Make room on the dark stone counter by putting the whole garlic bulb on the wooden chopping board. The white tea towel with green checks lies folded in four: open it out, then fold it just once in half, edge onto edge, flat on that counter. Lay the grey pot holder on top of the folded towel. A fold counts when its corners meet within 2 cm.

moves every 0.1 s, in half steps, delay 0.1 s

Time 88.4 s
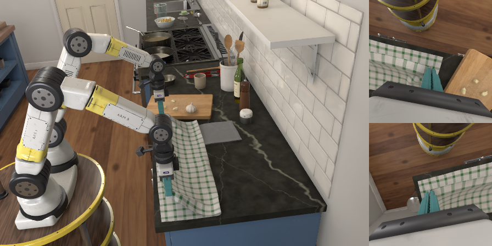C531 R476718484500600500488500599002e398608479 L460718623500600500488500599002e387609592

hold
hold
hold
hold
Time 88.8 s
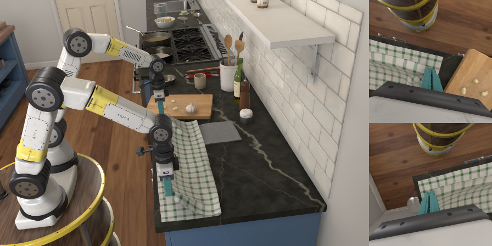C531 R476718484500600500488500599002e398608479 L460718623500600500488500599002e387609592

R497504498 L496504499
R487534498 L484532498
R478562496 L474562495
R475568496 L472568494e520510500
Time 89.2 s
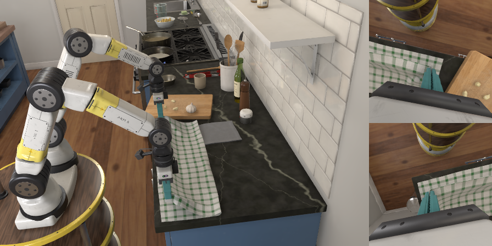C531 R474723483500600500488500599002e398608479 L458723622500600500488500599002e387610592

R478560499 L475558494
R485544504 L483544492
R490530507500498500510 L492532491500498500510
R494524508500498500504 L496522492500498500504
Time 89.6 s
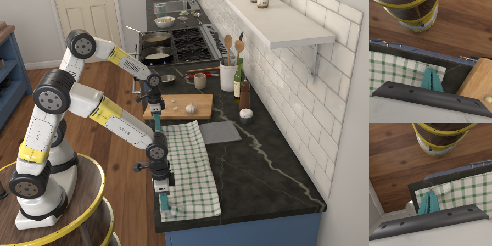C531 R470735484500600500488500599002e402610479 L454735621500600500488500599002e390611592

R498518503501500498520 L498518496500500500519
R498508496 L498510503
R500502487500500500535 L497502510498500499535
R500502483 L495500516
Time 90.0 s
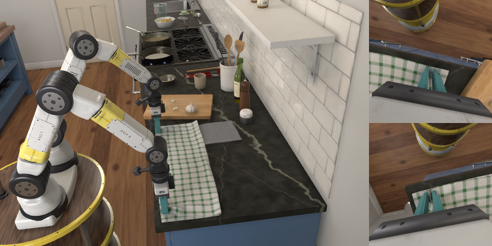C531 R470738483500600500488500599035e404611479 L453738621500600500488500599021e392613593

R500502480 L495500516
R500502480 L496500515
R500500480 L496500515
R500502483 L496500515
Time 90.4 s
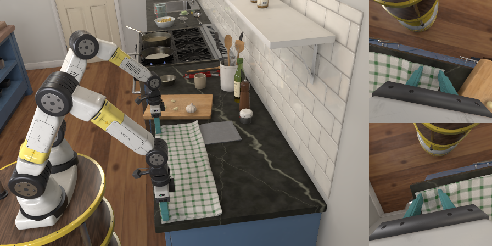C531 R471738479500600500488500599047e404611477 L453738625501600500488500599047e392613595

R500498483 L496496515
R501476488 L497474510
R505450496 L502448504
R521430506 L520430500
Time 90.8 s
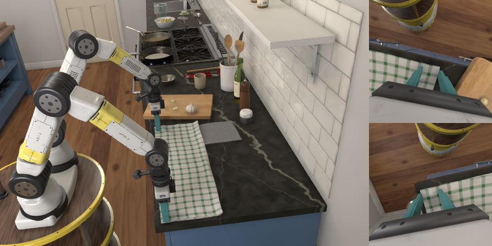C531 R472733477500600500488500599047e402610476 L453733627501600500488500599047e389612595

R539422512 L541424498
R550418517 L554420498
R550422517 L552424497
R530452510 L531452498
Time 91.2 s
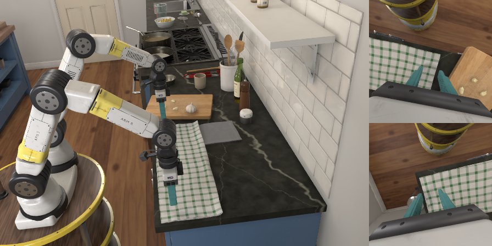C531 R480718480500600500488500599047e401609477 L463718627501600500488500599047e389611593

L508482499
hold
hold
R510502537500500497500 L517504500498516499500
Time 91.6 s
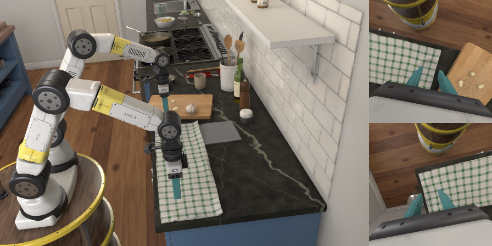C531 R483714481500600500488500599047e402610478 L465714627500600500488500599047e390612593

R521504578501500496500 L537506500498532496500
R527506595501500496500 L543506502498536496500
R523504592501500496497 L540504503496536495497
R522504591502498494500 L540504500496536495497
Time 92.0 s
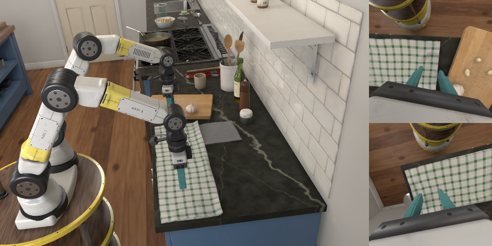C531 R489715500503600500488500599047e406612485 L474715627503600497514502599047e396616596

R525504591502498494500 L540506500496534495500
R525504591502500494500 L541504498496536495500
R525506591502500494500 L542504501496536495500
R525504591500500493500 L542504501496536495500
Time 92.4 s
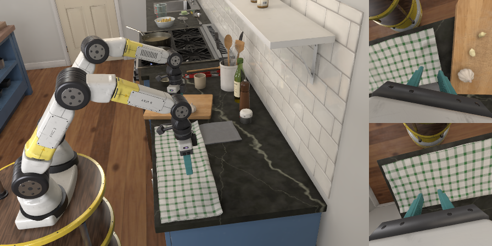C531 R495716520507600501487500599044e411615494 L484716627505600493541504591044e402622600

R525504591 L540506500498536493500
R523504590501498496500 L540504500498536493500
R524506588502498494500 L540504500496534495500
R526506589502500494500 L540504500496534495500
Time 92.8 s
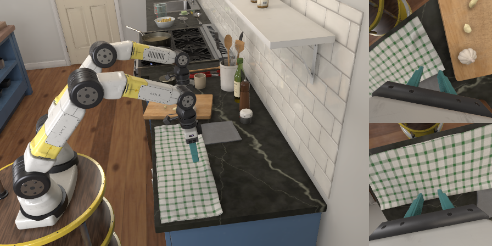C531 R500718538510599501486500599044e416619502 L492718628506599490562504578044e407627603

R526504589502500494497 L540504500496536495497
R523504590502498494500 L540504500496536495500
R523504590502498494500 L540506497496536495500
R523504590502500494500 L538506499496536495500
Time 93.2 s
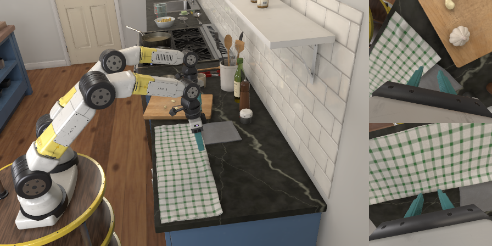C531 R507719561514599502486500599044e422629517 L503719628506599484583504555041e416641607

R524504588502500494500 L538504499496534495500
R522506581501500496500 L538504499496532495500
R521504576501500496500 L536504499498530496500
R518502563502498494500 L527502498498524496500
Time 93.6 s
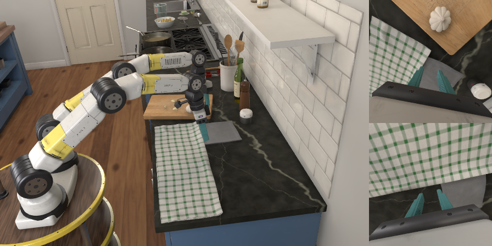C531 R512720580517598502486500599041e427642530 L512720628505598480595502532041e427659608

R513502550 L512502494500516497500e550626483
R510502540501500496500 Le531586486
R510502540
R508500533 Le503508500
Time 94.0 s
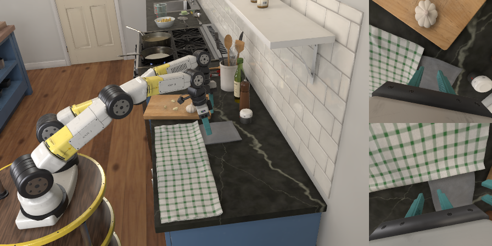C531 R515721591520598503486500599041e429653538 L514721628505598479597501525041e433675606

R502500517 Le503508500
L492500494
hold
hold
